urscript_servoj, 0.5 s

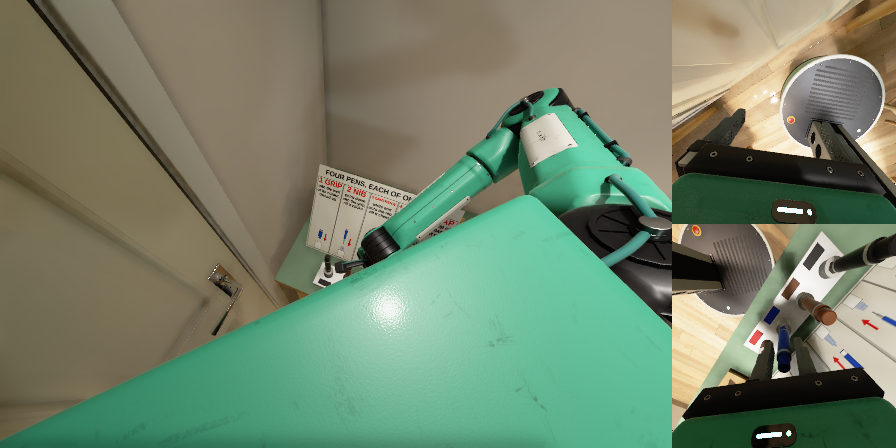R joints 64 49 -126 123 -142 59 -173, 297 -228 922, 1 1 -100, 100 -3 1, 29. L joints -36 24 -20 94 8 -53 25, 130 289 706, 0 0 -100, 0 -100 0, 110. Torso joints 902. Base. Head -26 60. Camera 111 -30 1676, 45 -22 -87, -43 -90 0
servoj([1.1185, 0.8511, -2.2005, 2.1522, -2.4830, 1.0341, -3.0118]) # right
rq_move(187) # right
servoj([-0.6249, 0.4176, -0.3405, 1.6490, 0.1427, -0.9223, 0.4344]) # left
rq_move(0) # left
set_torso([0.902])
set_base([0.000, 0.000, 0.0000])
set_head([-0.4500, 1.0501])

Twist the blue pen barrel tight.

servoj([1.1157, 0.8489, -2.1995, 2.1482, -2.4834, 1.0330, -3.0112]) # right
set_base([0.000, 0.000, 0.0001])
